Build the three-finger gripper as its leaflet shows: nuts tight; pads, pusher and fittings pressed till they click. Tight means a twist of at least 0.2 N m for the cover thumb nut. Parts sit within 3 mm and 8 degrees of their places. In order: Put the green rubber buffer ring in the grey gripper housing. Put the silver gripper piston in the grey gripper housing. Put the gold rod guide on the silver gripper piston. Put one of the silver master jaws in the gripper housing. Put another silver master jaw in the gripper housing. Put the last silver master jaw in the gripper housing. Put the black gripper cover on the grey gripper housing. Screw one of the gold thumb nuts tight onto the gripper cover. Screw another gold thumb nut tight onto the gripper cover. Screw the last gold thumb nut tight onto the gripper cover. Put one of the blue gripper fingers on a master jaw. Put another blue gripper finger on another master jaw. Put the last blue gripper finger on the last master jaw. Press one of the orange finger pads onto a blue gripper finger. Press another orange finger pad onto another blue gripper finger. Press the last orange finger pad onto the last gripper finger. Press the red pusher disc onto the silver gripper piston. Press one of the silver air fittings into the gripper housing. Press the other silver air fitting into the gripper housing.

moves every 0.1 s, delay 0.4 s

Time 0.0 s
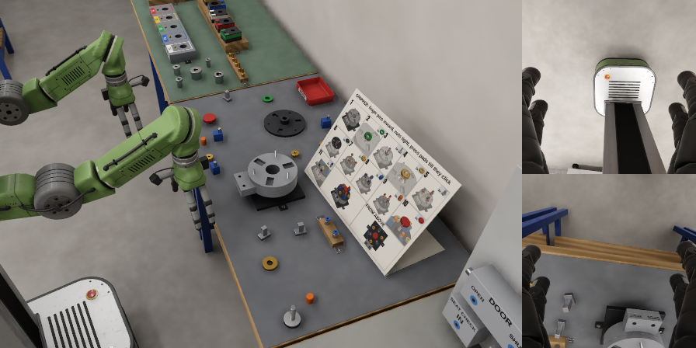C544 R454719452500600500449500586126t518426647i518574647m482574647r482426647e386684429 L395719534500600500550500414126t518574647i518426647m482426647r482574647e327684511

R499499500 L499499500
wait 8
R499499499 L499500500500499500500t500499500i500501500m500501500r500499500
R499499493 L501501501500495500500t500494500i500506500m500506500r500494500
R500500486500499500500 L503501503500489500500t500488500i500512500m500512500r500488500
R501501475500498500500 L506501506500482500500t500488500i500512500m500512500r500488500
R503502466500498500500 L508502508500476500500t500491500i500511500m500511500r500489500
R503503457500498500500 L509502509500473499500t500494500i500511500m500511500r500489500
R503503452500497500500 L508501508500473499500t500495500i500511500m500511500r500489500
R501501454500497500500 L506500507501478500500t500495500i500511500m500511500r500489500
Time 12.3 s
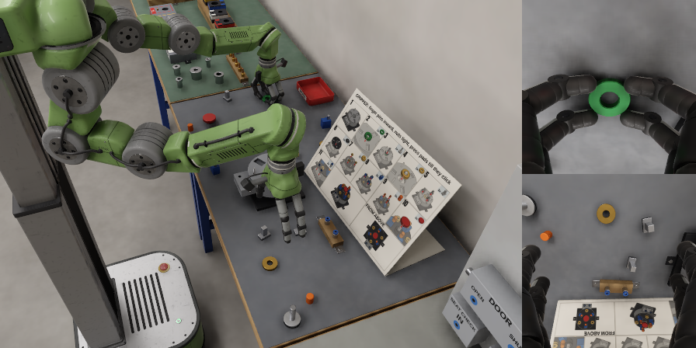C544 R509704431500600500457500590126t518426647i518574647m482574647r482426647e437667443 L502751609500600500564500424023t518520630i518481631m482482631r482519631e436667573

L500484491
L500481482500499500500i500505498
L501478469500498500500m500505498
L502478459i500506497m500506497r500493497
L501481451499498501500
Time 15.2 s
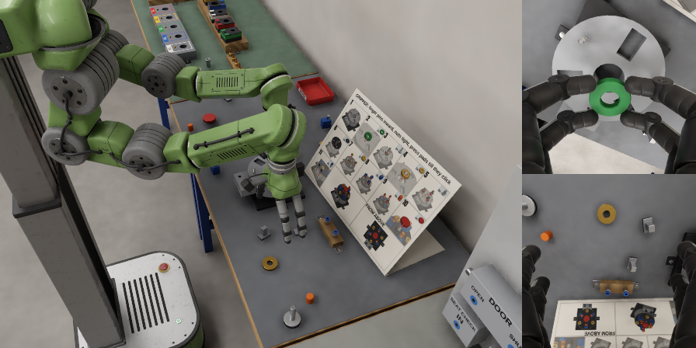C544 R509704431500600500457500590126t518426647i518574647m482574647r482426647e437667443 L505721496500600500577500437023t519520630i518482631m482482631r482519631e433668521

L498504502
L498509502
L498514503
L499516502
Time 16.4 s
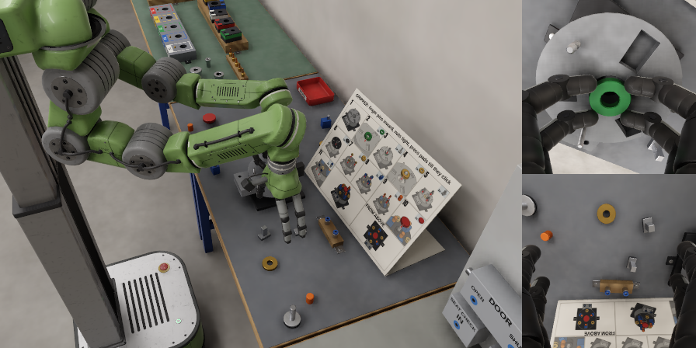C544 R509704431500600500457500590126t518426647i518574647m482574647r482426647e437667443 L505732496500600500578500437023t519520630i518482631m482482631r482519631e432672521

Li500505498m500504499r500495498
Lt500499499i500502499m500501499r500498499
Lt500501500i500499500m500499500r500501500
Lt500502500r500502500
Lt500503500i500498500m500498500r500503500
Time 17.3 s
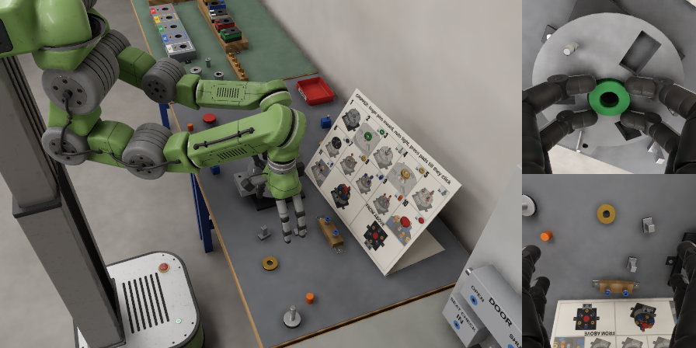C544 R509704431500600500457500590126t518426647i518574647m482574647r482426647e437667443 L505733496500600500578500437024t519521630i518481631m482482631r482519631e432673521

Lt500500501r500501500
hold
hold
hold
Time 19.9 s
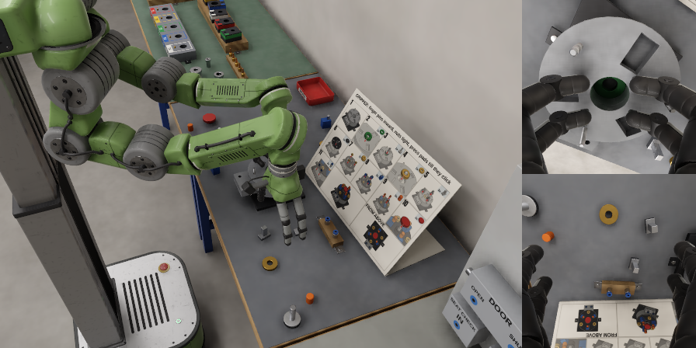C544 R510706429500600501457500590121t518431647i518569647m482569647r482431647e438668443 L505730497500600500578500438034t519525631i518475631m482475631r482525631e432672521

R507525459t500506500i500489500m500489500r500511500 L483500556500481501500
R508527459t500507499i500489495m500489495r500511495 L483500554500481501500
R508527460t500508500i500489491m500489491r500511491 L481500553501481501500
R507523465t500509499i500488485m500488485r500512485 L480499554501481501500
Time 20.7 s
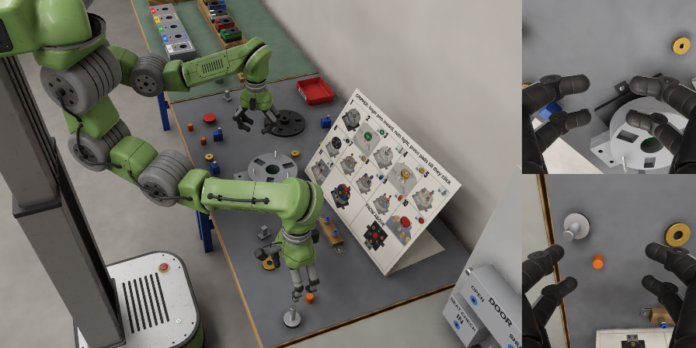C544 R516724401500600501458499591077t518449647i518543645m482543645r482458645e447676431 L494723531501600499597498475034t519525631i518475631m482475631r482525631e417679538

Rt500510491i500494499m500494499r500506499 L483500555501481501500
R499499500t500508495i500496500m500496500r500504500 L482501556501481501500
Rt500506499i500497500m500497500r500503500 L480501556501481501500
Rt500505500 L480501554500481500500
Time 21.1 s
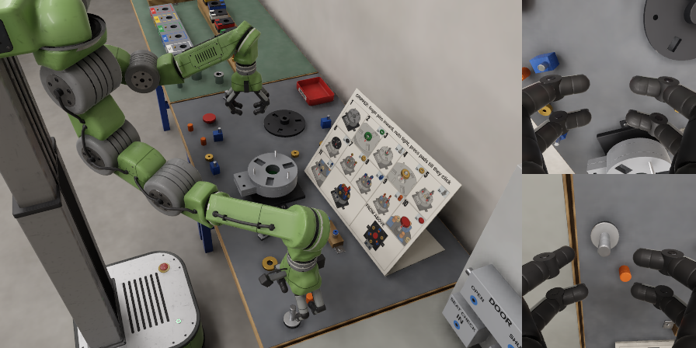C544 R519731390500600501458499591049t518462639i518527631m482527631r482473631e451677426 L485723555501600499600499505034t519525631i518475631m482475631r482525631e411680545

Rt500504500 L481501553500481500500
Rt500505498i500496498m500496498r500504498 L483508552501482500500
Rt500502500i500499500m500499500r500501500 L486517549501483500500
Rt500501499i500497499m500497499r500503499 L489525537501486500500
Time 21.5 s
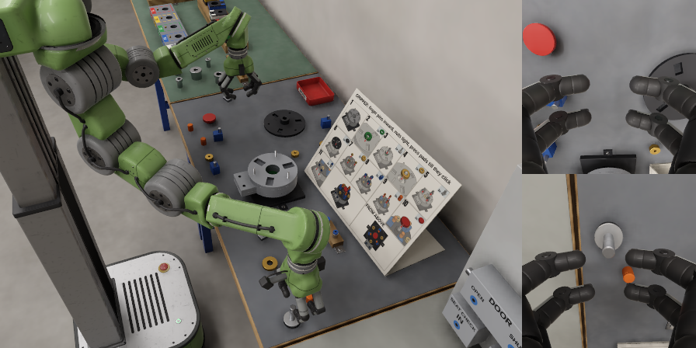C544 R519731389500600500458500591032t518474631i518522631m482522631r482478631e451677426 L478723578500600499595500532034t519525631i518475631m482475631r482525631e408681552

Rt500500501i500502501m500502501r500498501 L492528525501490500500
L495525513501494500500
L497519505501496500500
L498510500
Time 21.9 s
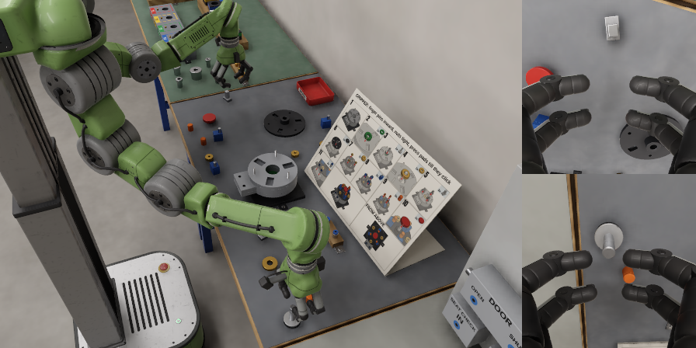C544 R519731389500600500458500591025t518479630i518520630m482520630r482480630e451677426 L472725597501600499585500553034t519525631i518475631m482475631r482525631e407682560

hold
hold
hold
L499500501
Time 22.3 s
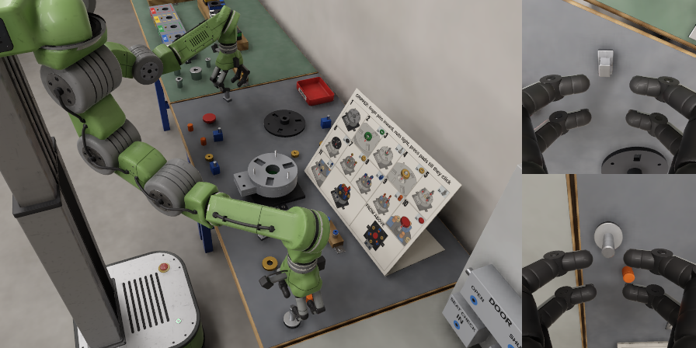C544 R519731389500600500458500591025t518479631i518520630m482520630r482480631e451677426 L469736606500600499577501564034t519525631i518475631m482475631r482525631e407686563

hold
R500502502
R502506503
R503511504
R502515503
R501515501e501502501
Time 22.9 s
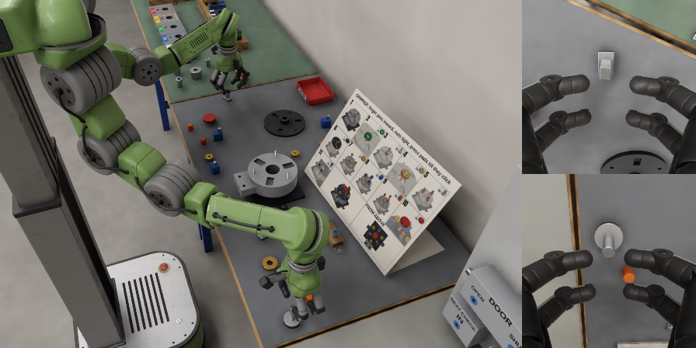C544 R519731389500600500458500591026t518479631i518521631m482521631r482479631e451677426 L469738606500600500576500565034t519525631i518475631m482475631r482525631e407687562

R499512501
R498507501
hold
R499499500
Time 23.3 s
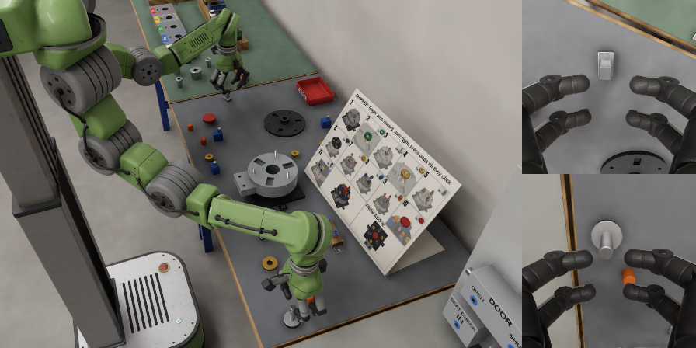C544 R520736390500600500459500591026t518479631i518521631m482521631r482479631e452679426 L469738606500600500576500565034t519525631i518475631m482475631r482525631e407687562

hold
hold
R500499499500499500500
R500499498
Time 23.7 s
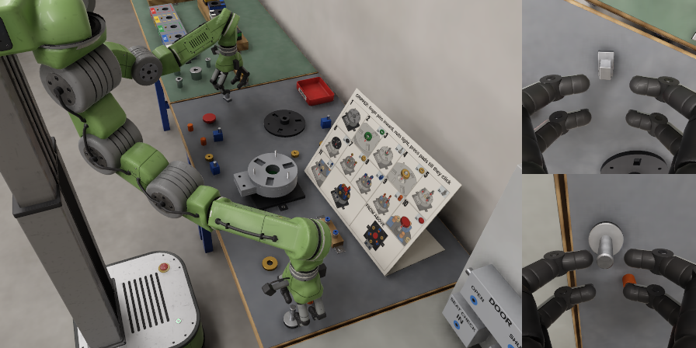C544 R520740391500600500458500591026t518479631i518521631m482521631r482479631e451679426 L469738606500600500576500565034t519525631i518475631m482475631r482525631e407686562

R500499498
hold
hold
hold
Rt500506500i500495500m500495500r500505500
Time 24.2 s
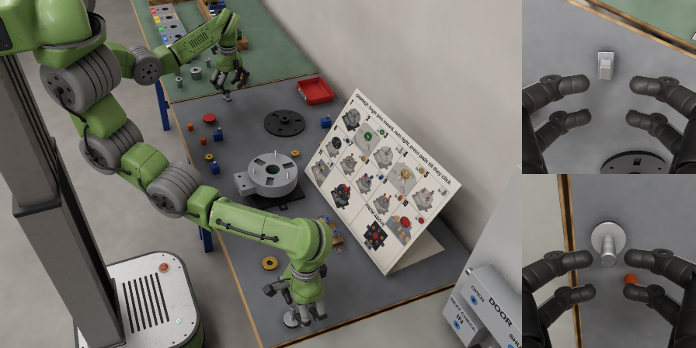C544 R521740390500600500458500591026t518479631i518521631m482521631r482479631e452679426 L469738606500600500576500565034t519525631i518475631m482475631r482525631e407686562

hold
Ri500495500m500495500r500505500
Rt500503500i500495500m500495500r500505500
Rt500502500i500495500m500495500r500505500
Rt500502500i500495500m500495500r500505500
Rt500503500i500500499m500495500r500505500
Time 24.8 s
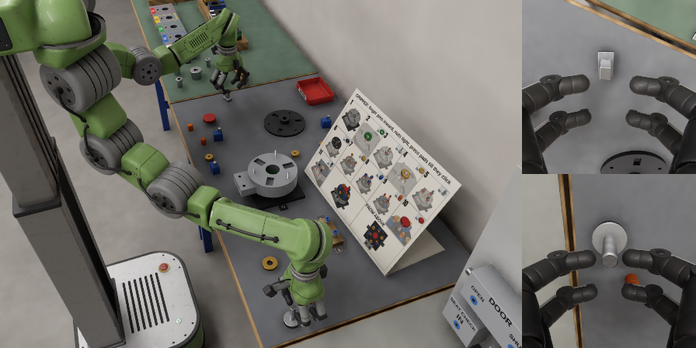C544 R521740390500600500458500591019t518483631i518518631m482518631r482482631e452679426 L469738606500600500576500565034t519525631i518475631m482475631r482525631e407686562

Rt500499500i500501500m500495500r500505500
Rm500495500r500505500
Rm500495500r500505500
Rt500502499i500498499m500499499r500501499
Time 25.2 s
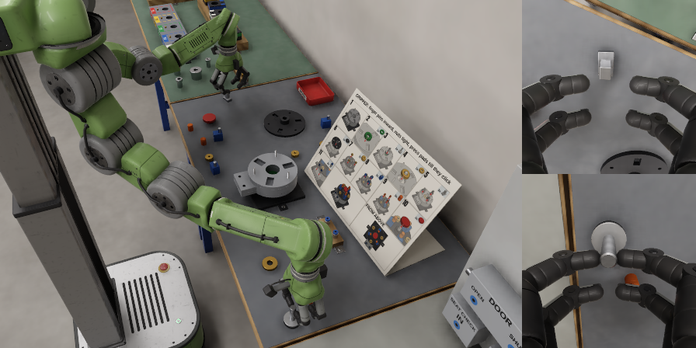C544 R521740390500600500458500591012t518486631i518514631m482513631r482487631e452679426 L469738606500600500576500565034t519525631i518475631m482475631r482525631e407686562

Rt500505498i500493497m500495497r500505497
Rt500508496i500489494m500492494r500508494
R499496501t500508496i500489494m500491494r500510494
R499491502i500489495m500491495
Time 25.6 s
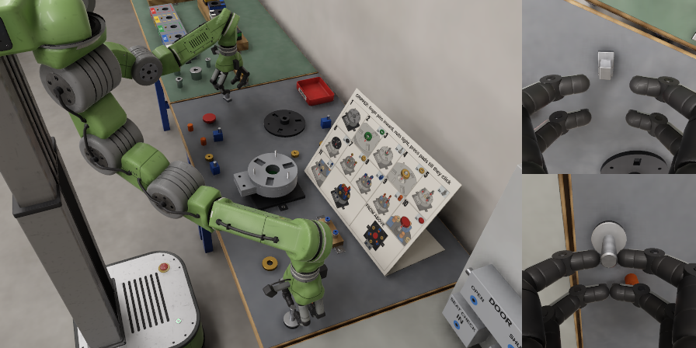C544 R521740390500600500458500591013t518485631i518515631m482507631r482493631e452679426 L469738606500600500576500565034t519525631i518475631m482475631r482525631e407686562

R498485507
R497481515
R495480528i500489494
R495480541
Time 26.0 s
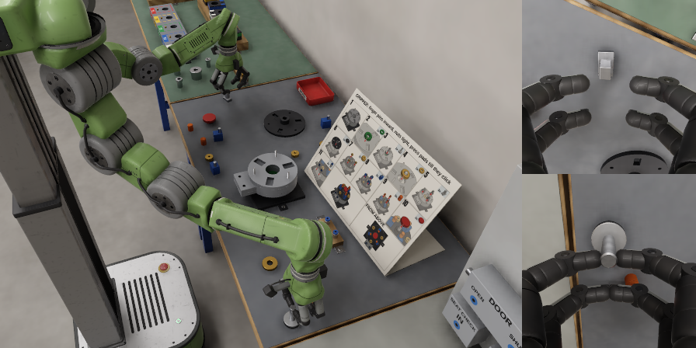C544 R521739390500600500458500591009t518488630i518513630m482506629r482494629e452679426 L469738606500600500576500565034t519525631i518475631m482475631r482525631e407686562

R494482550
R494485553
R495487554
R496489555
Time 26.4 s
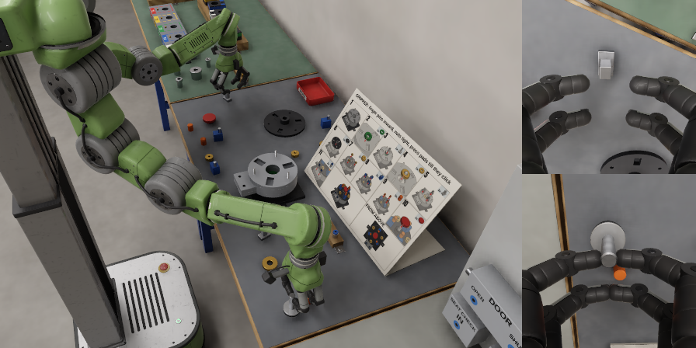C544 R520733396501600500458500591008t518488630i518513631m482506630r482494630e450678429 L469738606500600500576500565034t519525631i518475631m482475631r482525631e407686562

R495489557
R494489558
R494489559
R494491559
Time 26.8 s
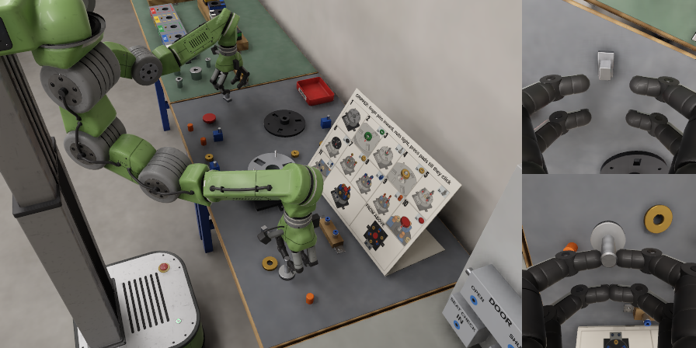C544 R518726417501600500458501591008t518488630i518513631m482506630r482494630e444679438 L469738606500600500576500565034t519525631i518475631m482475631r482525631e407686562

R493492559
R493492558501499500500
R493492557
R494492556e504494517
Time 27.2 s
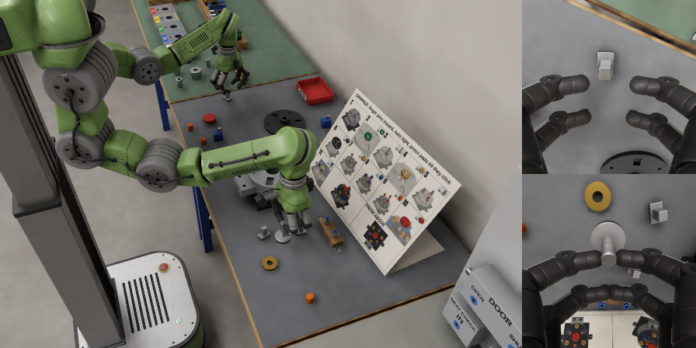C544 R516722440501600500458501591008t518488630i518513631m482506630r482494630e441679446 L469738606500600500576500565034t519525631i518475631m482475631r482525631e407686562

R493491555e504489517 Le501499500
R492491555e505491518
R492495552e507497518
R494499546e508499518
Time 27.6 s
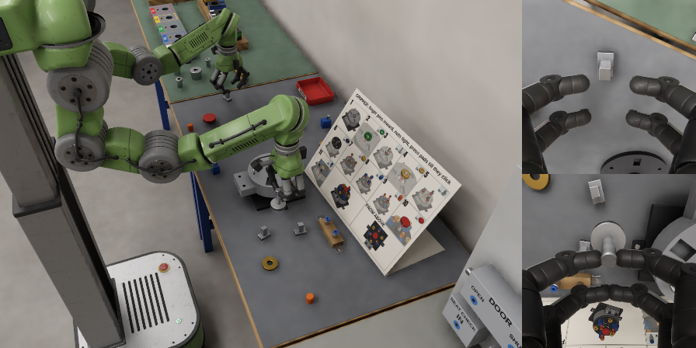C544 R513719465501600499457501590008t518488630i518513631m482506630r482494630e440679453 L469738606500600500576500565034t519525631i518475631m482475631r482525631e407686562

R497504534
R499508520
R500508508
hold
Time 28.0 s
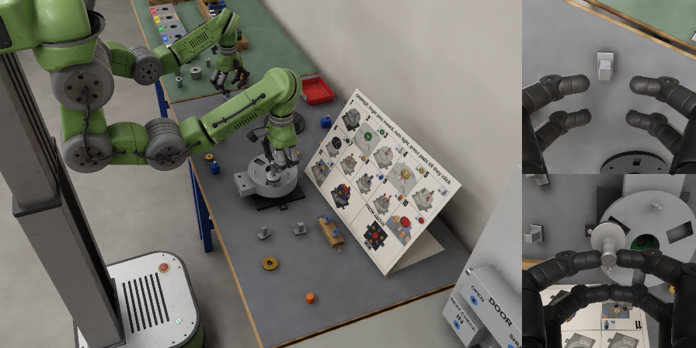C544 R510716487501600499457501590008t518488630i518513631m482506630r482494630e441676460 L469738606500600500576500565034t519525631i518475631m482475631r482525631e407686562

hold
hold
hold
hold
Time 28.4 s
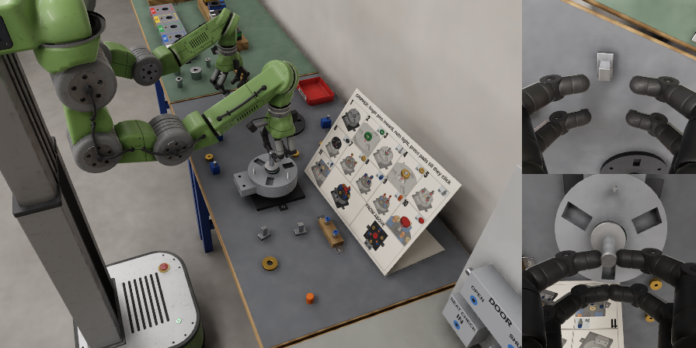C544 R509719498500600500457500590008t518488630i518513631m482506630r482494630e443677464 L469738606500600499576500565034t519525631i518475631m482475631r482525631e407687562

hold
R500499498
hold
R499499498
hold
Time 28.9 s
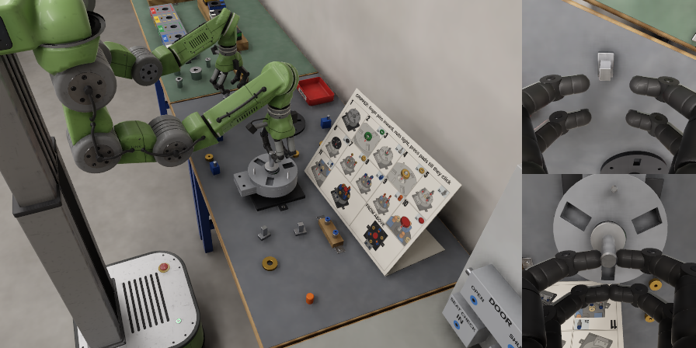C544 R509719498501600500457500590008t518488630i518513631m482506630r482494630e443678464 L469738606500600499576500565034t519525631i518475631m482475631r482525631e407687562

hold
R500499501
R501499503
hold
hold
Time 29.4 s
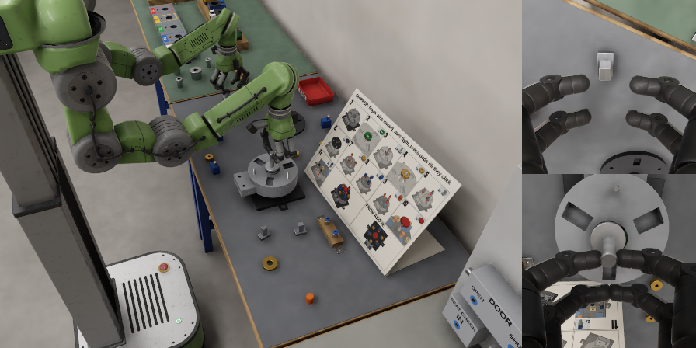C544 R509719497501600500457500590008t518488630i518513631m482506630r482494630e443678464 L469738606500600500576500565034t519525631i518475631m482475631r482525631e407687562

hold
hold
R500499500501500501500
R500499501501500502500
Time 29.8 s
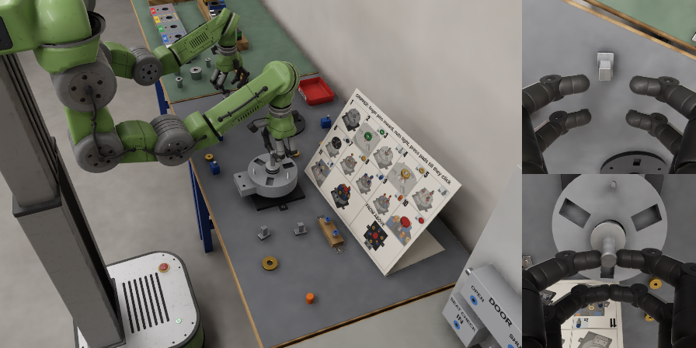C544 R510719498501600500457500590008t518488630i518513631m482506630r482494630e443677464 L469738606500600499576500565034t519525631i518475631m482475631r482525631e407687562

R500501500
R500502499
R499502499
R499501499
R499501499
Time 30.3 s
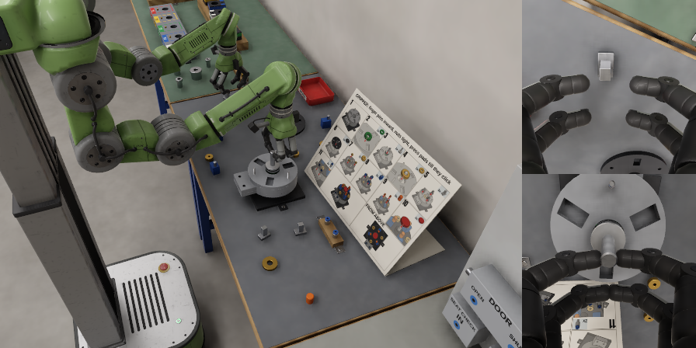C544 R510719499499600501457499590008t518488630i518513631m482506630r482494630e444677464 L469738606500600500576500565034t519525631i518475631m482475631r482525631e407687562

R499501500
R499501500
R499501499
R499501498
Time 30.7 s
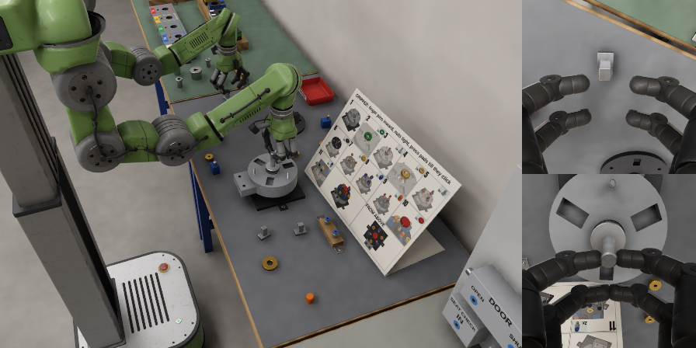C544 R510721498499600501457498590008t518488630i518513631m482506630r482494630e444678464 L469738606500600500576500565034t519525631i518475631m482475631r482525631e407687562

R499501498
R499501499
hold
R499500499
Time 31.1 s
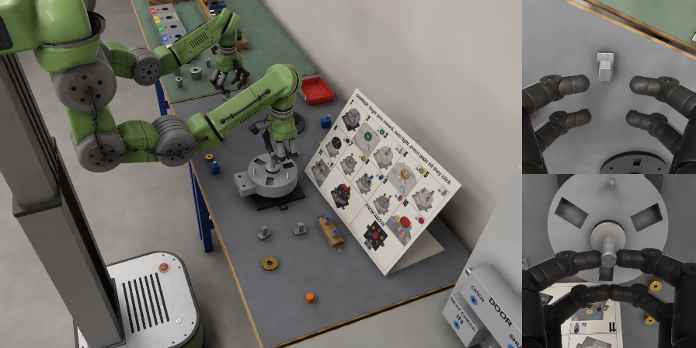C544 R510721499499600501457498590008t518488630i518513631m482506630r482494630e444678464 L469738606500600499576500565034t519525631i518475631m482475631r482525631e407687562

hold
hold
hold
R499504500
R499508500
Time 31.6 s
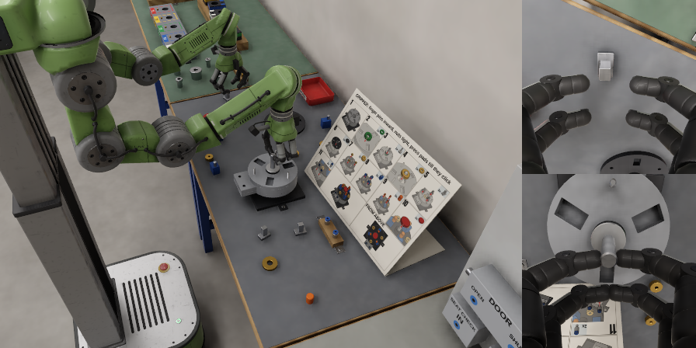C544 R510722498499600501457498590008t518488630i518513631m482506630r482494630e444678464 L469738606500600500576500565034t519525631i518475631m482475631r482525631e407687562

R499509499
R499507498
hold
hold
hold
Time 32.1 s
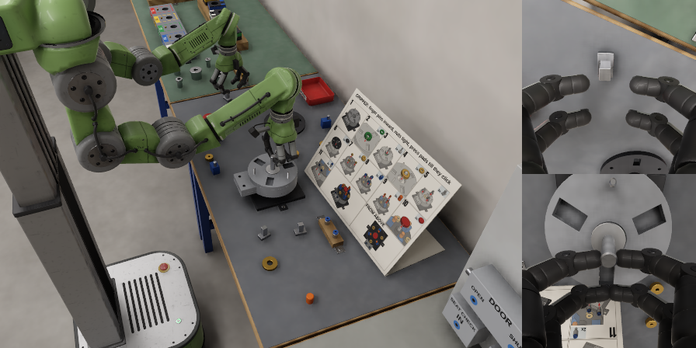C544 R510724499499600501457498590008t518488630i518513631m482506630r482494630e444679464 L469738606500600500576500565034t519525631i518475631m482475631r482525631e407687562

Rt500503498i500494497m500495497r500505497
Rt500500499i500499500m500499500r500501500
Rt500499500i500501500m500501500r500499500
Rt500499500i500502500m500502500r500498500
Rt500498500i500502500m500502500r500498500
